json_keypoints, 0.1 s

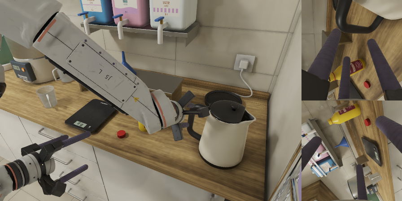R 363 288 156, 13 94 -32, 43 -35 -83, 116. L 608 539 179, 5 81 -59, 47 -54 -70, 61. Camera 760 21 599, -39 73 -56, 89 45 -4
{"right": {"points": [347.5, 175.7, 194.7, 334.3, 311.8, 213.0, 392.5, 264.7, 99.4]}, "left": {"points": [602.4, 442.5, 250.1, 626.7, 517.6, 151.1, 588.9, 561.1, 207.8]}}

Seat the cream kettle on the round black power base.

{"right": {"points": [331.0, 186.2, 168.1, 315.6, 319.8, 198.7, 378.7, 284.2, 83.6]}, "left": {"points": [602.6, 450.5, 228.5, 627.3, 525.8, 129.7, 589.5, 569.2, 186.4]}}
